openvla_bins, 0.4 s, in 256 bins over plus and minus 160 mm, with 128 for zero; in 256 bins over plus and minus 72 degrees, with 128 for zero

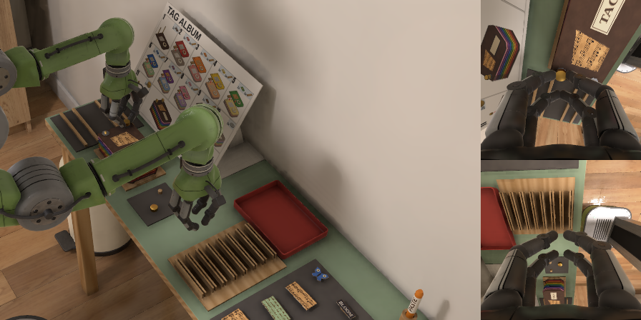R -94 119 1419, -8 71 70, -81 37 -46, 7, tips 19 -12 146, 18 12 147, -18 12 147, -18 -12 147. L -307 -109 1750, -8 72 69, -61 52 -60, 12, tips 19 13 146, 18 -15 146, -18 -6 146, -18 4 146. Base. Camera 1239, 8 -71 -70

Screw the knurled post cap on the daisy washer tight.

128 128 128 128 128 128 15 128 128 128 128 128 128 128 128 128 128 128 128 139 125 132 122 189 187 0 128 128 128 128 128 128 128 128 128 128 128 128 128 128 128
